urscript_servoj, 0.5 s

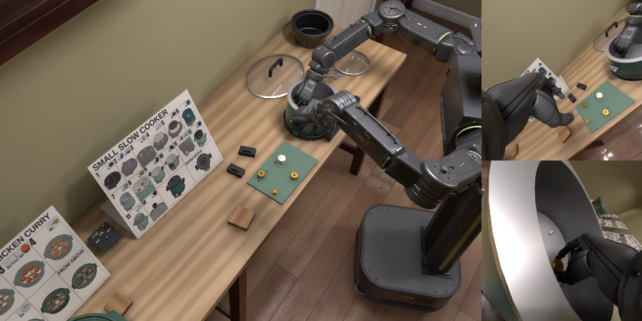R joints 89 45 -103 89 104 -38 -48, 585 -136 67, 27 -4 -96, 18 98 1, 10, tips 6 22 105, 19 53 106, 6 36 59, -8 34 54, -18 32 49. L joints 129 50 -112 94 107 -61 13, 563 199 320, -1 -1 -100, -87 49 0, 20, tips 13 -17 104, 13 -62 105, 6 -37 62, -9 -34 55, -19 -34 49. Torso joints 732. Base. Camera 569 1144 1399, 12 -59 -80, -98 -19 0
servoj([1.5481, 0.7781, -1.7937, 1.5601, 1.8230, -0.6645, -0.8457]) # right
rq_move(224) # right
set_thumb([0.006, 0.022, 0.105]) # right
set_index([0.019, 0.053, 0.106]) # right
set_middle([0.006, 0.036, 0.059]) # right
set_ring([-0.008, 0.034, 0.054]) # right
set_little([-0.018, 0.032, 0.049]) # right
servoj([2.2495, 0.8687, -1.9584, 1.6432, 1.8708, -1.0567, 0.2285]) # left
rq_move(193) # left
set_thumb([0.013, -0.017, 0.104]) # left
set_index([0.013, -0.062, 0.105]) # left
set_middle([0.006, -0.037, 0.062]) # left
set_ring([-0.009, -0.034, 0.055]) # left
set_little([-0.019, -0.034, 0.049]) # left
set_torso([0.732])
set_base([0.000, 0.000, 0.0000])

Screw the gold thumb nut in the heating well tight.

servoj([1.5495, 0.7786, -1.7944, 1.5619, 1.8210, -0.6638, -0.8427]) # right
rq_move(201) # right
set_thumb([0.012, 0.016, 0.104]) # right
set_index([0.012, 0.059, 0.105]) # right
set_little([-0.017, 0.033, 0.048]) # right
set_thumb([0.014, -0.016, 0.104]) # left
set_index([0.014, -0.061, 0.105]) # left
set_little([-0.018, -0.034, 0.049]) # left
